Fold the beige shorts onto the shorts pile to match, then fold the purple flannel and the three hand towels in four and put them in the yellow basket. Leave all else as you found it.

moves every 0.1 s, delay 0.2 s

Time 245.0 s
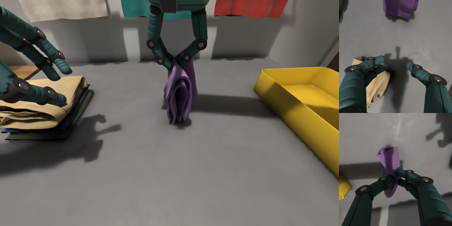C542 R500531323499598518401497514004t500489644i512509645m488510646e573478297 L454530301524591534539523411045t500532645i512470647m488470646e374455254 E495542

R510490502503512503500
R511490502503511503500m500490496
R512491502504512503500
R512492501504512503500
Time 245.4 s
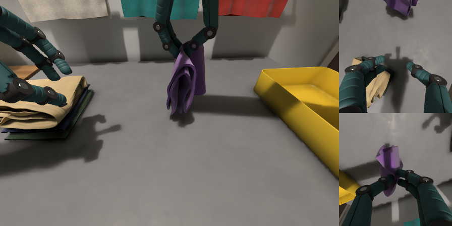C542 R503525324499597524405491531003t500489644i512509645m488510646e577476296 L454530301524591534539523411045t500532645i512470647m488470646e374455254 E495542

R513492502503512503500
R513493502503512503500
R513494502504512504500
R512494502504511504500
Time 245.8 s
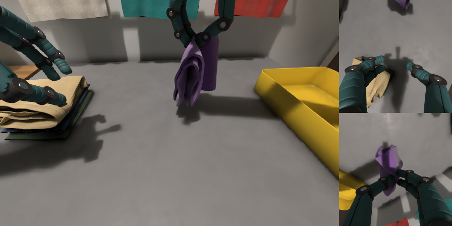C542 R510521325499595530414484549003t500489644i512509645m488510646e583475295 L454530301524591534539523411045t500532645i512470647m488470646e374455254 E495542

R513495502502511504500
R513496502501512504500
R512495503501512505500
R511495503501512505500
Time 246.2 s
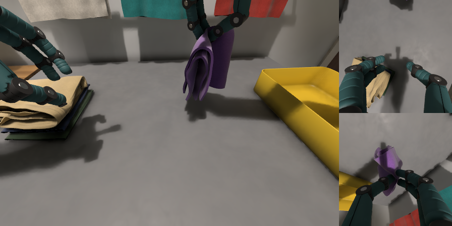C542 R516518326499594534425476562002t500490644i512509645m488510646e588475293 L454530301524591534539523411045t500532645i512470647m488470646e374455254 E495542

R512496502501512505500
R513495502501511505500
R513495503501511505500
R513496503501512505500
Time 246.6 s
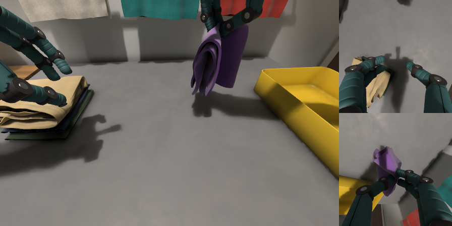C542 R521516327498593536440470574002t500490644i512508645m488510645e593475290 L454530301524591534539523411045t500532645i512470647m488470646e374455254 E495542

R514497503501512505500i500491497
R514496503501511505500
R514497503501511505500
R513497503501512506500i500491496
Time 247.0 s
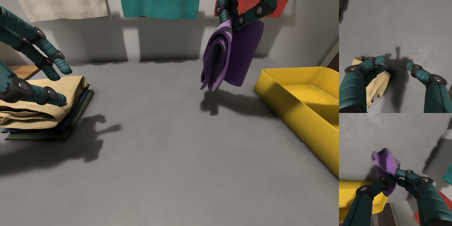C542 R526515328497592538455465582002t500490644i512508645m488510645e599475287 L454530301524591534539523411045t500532645i512470647m488470646e374455254 E495542

R514497504501512505500t500512494
R515498503501512505500
R514498503501511505500e512497491
R512499503501509504500
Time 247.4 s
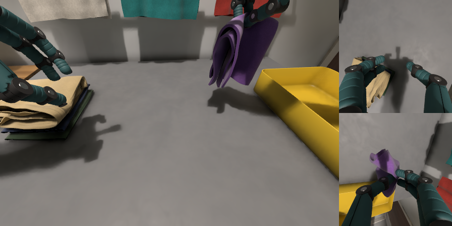C542 R533513330497592540475460588002t500490644i512508645m488510645e604476284 L454530301524591534539523411045t500532645i512470647m488470646e374455254 E495542

R510499502501508503500
R507500501501506503500
R504500501501504502500
R502500501
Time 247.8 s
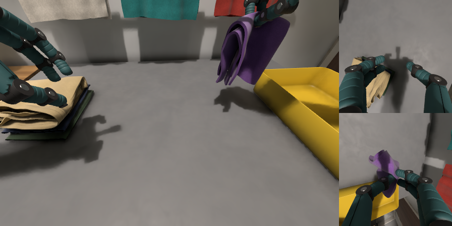C542 R538513331497591542490458590002t500490644i512508645m488510645e608475281 L454531300524591534539523411045t500532645i512470647m488470646e374455254 E495542

hold
R500500500
hold
hold
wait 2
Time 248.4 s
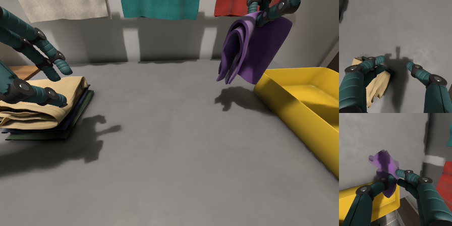C542 R539513331497590543492457590002t500490644i512508645m488510645e609475280 L454530301524591534539523411045t500532645i512470647m488470646e374455254 E495542

E491497
E467490
E435480
E408472
E396468
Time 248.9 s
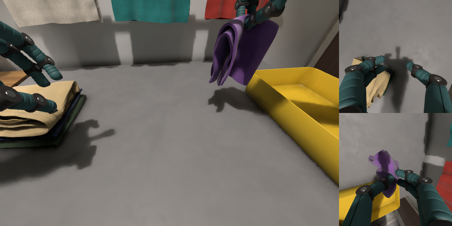C542 R534513333495590542488457590002t500490644i512508645m488510645e607476285 L451531298523591535543523413045t500532645i512470647m488470646e373455248 E492541

E406471
E434480
hold
hold
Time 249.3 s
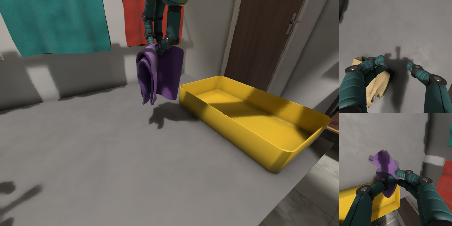C534 R487516338477590536450457575002t500490644i512508645m488510645e573478327 L427533271505591542577523440045t500532645i512470647m488470646e378458192 E467533

hold
hold
hold
hold
R503499503
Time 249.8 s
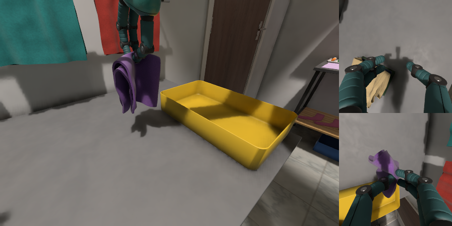C532 R478516337474590534444457571002t500490644i512508645m488510645e565479332 L424534265502591542581523447045t500532645i512470647m488470646e382458182 E462532

R506498507
R509496511
R511495515
R514495517
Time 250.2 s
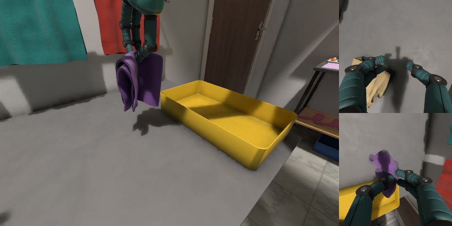C532 R480516339474590534444457571002t500490644i512508645m488510645e566478332 L424534265502591542581523447045t500532645i512470647m488470646e382458182 E462532

R516496519
R516496521501500501500
R516496521
R516498521
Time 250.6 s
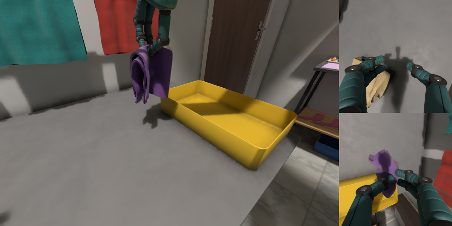C532 R485514346474590534444457571002t500490644i512508645m488510645e574476331 L424534265502591542581523447045t500532645i512470647m488470646e382458182 E462532

R516498522501500501500
R516499521
R516499521t500512495
R516500522
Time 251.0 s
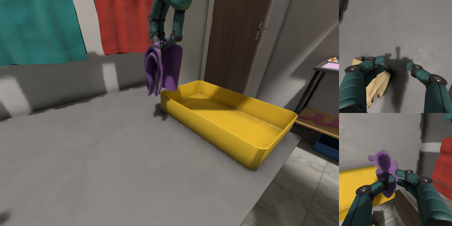C532 R493512356473590535445456570002t500490644i512508645m488510645e582474329 L424534265502591542581523447045t500532645i512470647m488470646e382458182 E462532

R517500522501501500500
R517502523m500490496
R518502524501500501500
R518504524
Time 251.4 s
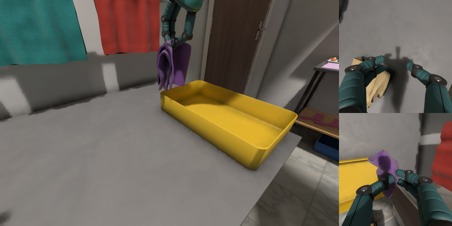C532 R501513366473589536445455570002t500490644i512508646m488510646e587472327 L424534265502591542581523447045t500532645i512470647m488470646e382458182 E462532

R518504524e509495496
R516505521
R513506517501500501500
R509510512
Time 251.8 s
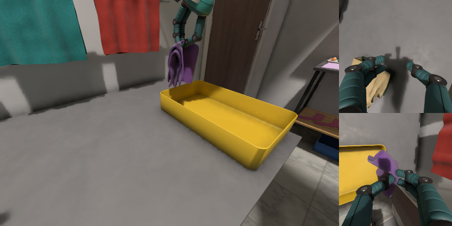C532 R509514377472589536445454570002t500490644i512508646m488510646e592470325 L424534265502591542581523447045t500532645i512470647m488470646e382458182 E462532

R507515508501501501500
R505522506502501501500
R504527506
R502529504501500501500
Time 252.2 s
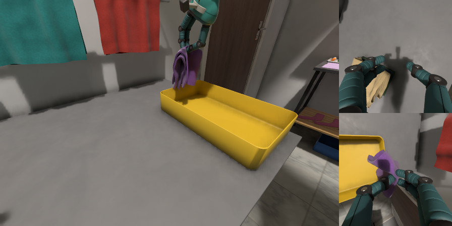C532 R512520382471588537446453570002t500490644i512508646m488510646e594471324 L424533265502591542581523447045t500532645i512470647m488470646e382458182 E462532

R502529502502500501500
R504527498502500502500
R506523494503500503500
R510520489504500503500
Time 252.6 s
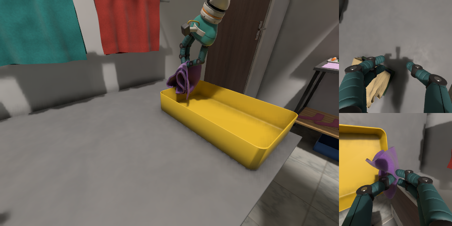C532 R513531383470587539446451568002t500490644i512508646m488510646e596476323 L424534265502591542581523447045t500532645i512470647m488470646e382458182 E462532

R513520484504500503500
R513520483503500503500
R511519485503500503500
R510517487503500502500
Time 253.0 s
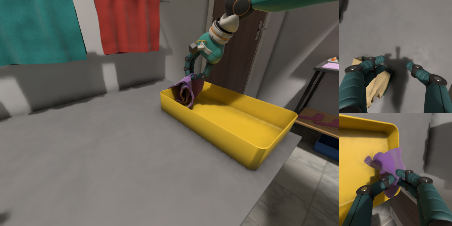C532 R518542378466583544449444565002t500491644i512508646m488510646e602477319 L424533265502591542581523447045t500532645i512470647m488470646e382458182 E462532

R509515488502500502500
R507512491502500502500i500490496
R505508494
R503504497
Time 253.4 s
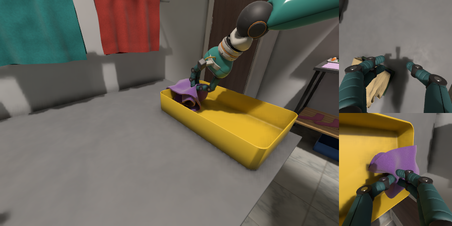C532 R522548373463580547451440563001t500491644i512508646m488510646e608478315 L424534265502591542581523447045t500532645i512470647m488470646e382458182 E462532

R501501499
Rm500489496
hold
hold
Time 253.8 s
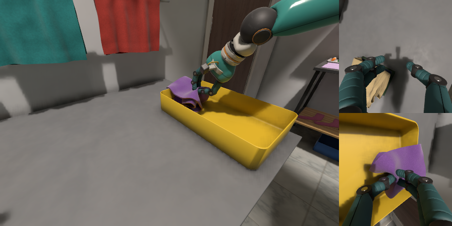C532 R523550371463579548451439562002t500491644i512509646m488510646e609478314 L424534265502591542581523447045t500532645i512470647m488470646e382458182 E462532

hold
hold
hold
hold
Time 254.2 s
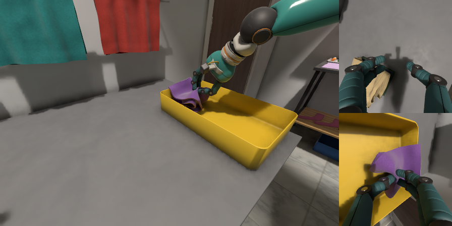C532 R523550371463579548451439562001t500491644i512508646m488510646e609478314 L424534265502591542581523447045t500532645i512470647m488470646e382458182 E462532

hold
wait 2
R501502499501500501500
R502503497
R504505495
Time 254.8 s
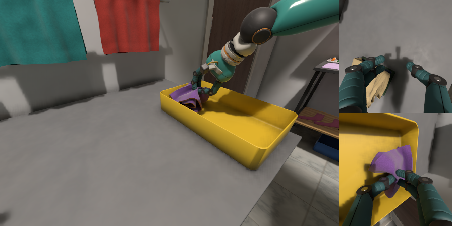C532 R523550371463579548451439562001t500491644i512508646m488510646e609478314 L424534265502591542581523447045t500532645i512470647m488470646e382458182 E462532

R506507493501501501500e504498497
R506509491
R506510490501500501500
R506510492502500501500
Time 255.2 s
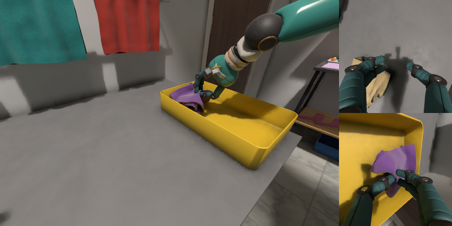C532 R525553369462578549452437562001t500491644i512508646m488510646e610477313 L424533265502591542581523447045t500532645i512470647m488470646e382458182 E462532

R507512492502500501500
R506512492502500502500
R506512493
R506512493501500501500
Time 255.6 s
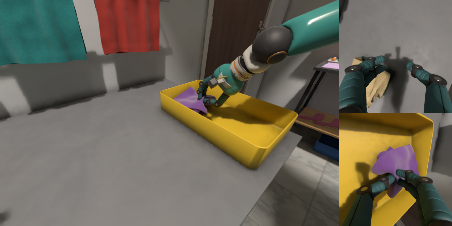C532 R528558365460576551453435560001t500491644i512509646m488510646e613479310 L424533265502591542581523447045t500532645i512470647m488470646e381458182 E462532

R504510494501500501500
R503507496501500501500
R502505497
R501504498
